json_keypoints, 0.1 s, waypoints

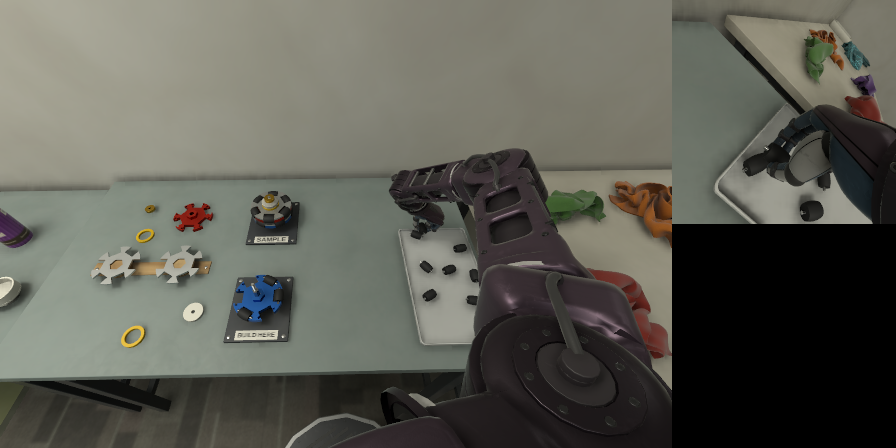R 433 -519 60, 4 3 -100, -39 -92 -4, 18, tips 13 23 104, 20 53 105, 5 54 105, -8 35 47, -18 35 43. Base. Head -31 50. Camera 117 -43 691, 55 -33 -77, -51 -86 0
{"arm": {"points": [428.1, -522.2, 179.7, 440.2, -501.0, 60.6, 425.1, -536.1, 59.0], "thumb": [12.6, 22.6, 104.5], "index": [19.8, 53.3, 105.4], "middle": [5.2, 53.6, 105.1], "ring": [-8.5, 35.0, 47.3], "little": [-18.3, 35.1, 42.7]}, "base": [0.0, 0.0, 0.000], "head": [-0.537, 0.874]}

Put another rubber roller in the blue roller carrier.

{"arm": {"points": [467.5, -496.2, 186.6, 476.2, -477.9, 67.7, 470.8, -500.8, 66.1], "thumb": [14.4, 37.7, 100.6], "index": [19.1, 45.5, 103.3], "middle": [5.0, 47.2, 102.8], "ring": [-8.6, 35.2, 47.1], "little": [-18.0, 35.1, 42.6]}, "base": [0.2, 0.4, 0.001], "head": [-0.532, 0.874]}
